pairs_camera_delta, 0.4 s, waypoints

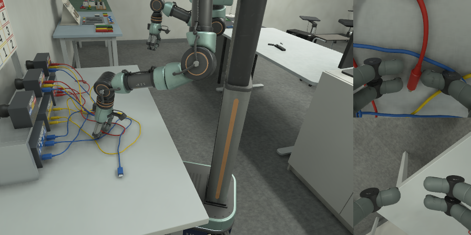R -126 -380 1371, -13 83 54, -33 47 -82, 24, tips 0 -21 129, 12 20 130, -12 20 131. L -296 58 970, -28 71 64, -21 61 -76, 18, tips 0 18 129, 12 -17 130, -12 -17 130. Base. Camera 580, 5 -85 -53

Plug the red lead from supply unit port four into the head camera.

R: grip=-1 thumb thumb_x=+0 thumb_y=+0 thumb_z=+0 index index_x=+0 index_y=+0 index_z=+0 middle middle_x=+0 middle_y=+1 middle_z=+0 | L: position x=+1 y=+3 z=-1 rotation rx=+0.0 ry=+0.0 rz=-0.1 grip=-10 thumb thumb_x=+0 thumb_y=-5 thumb_z=+1 index index_x=+0 index_y=+5 index_z=+0 middle middle_x=+0 middle_y=+5 middle_z=+0 | base forward=+0 left=+0 turn_left=+0.0
